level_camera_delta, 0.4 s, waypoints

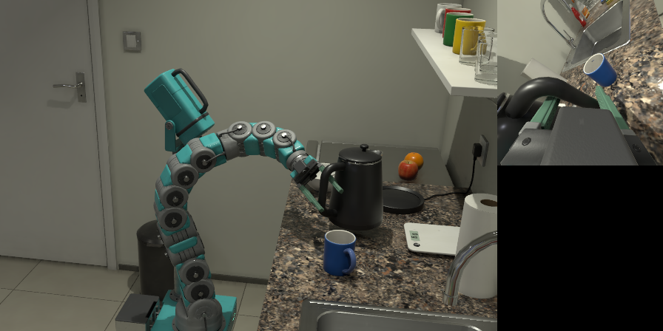R 233 666 1463, 48 34 -81, -67 73 -9, 62. Camera 1722, 1 37 93, 100 -2 0

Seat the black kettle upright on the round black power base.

R509497507503496495495
